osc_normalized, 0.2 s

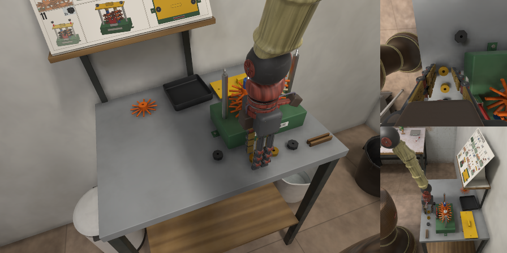R 478 54 28, 0 0 -100, 100 6 0, 44. Base. Camera 125 263 545, 70 -9 -71, -24 -97 -11

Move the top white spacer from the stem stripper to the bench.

[0.017, -0.008, 0.243, -0.009, -0.007, -0.077, 0.33, 0.000, 0.000, 0.000]
